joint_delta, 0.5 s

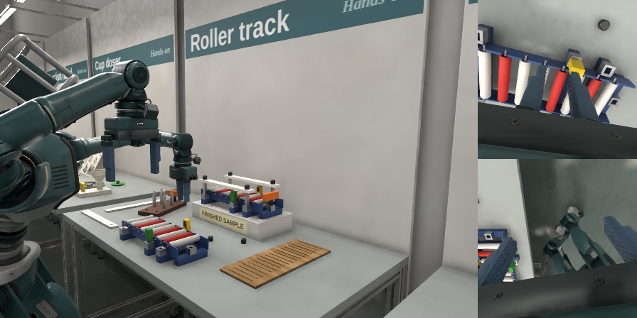R joints 140 69 -106 104 -64 115 -95, 358 -360 340, 0 0 -100, -73 -68 0, 110. L joints 103 29 -99 89 -78 87 -88, 496 116 159, 0 -1 -100, 54 -84 1, 28. Torso joints 401. Base. Camera 415 -1147 468, 22 97 -13, 97 -22 1

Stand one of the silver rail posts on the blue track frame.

R500500500500499500500500 L511704487595475520462500 B500500500
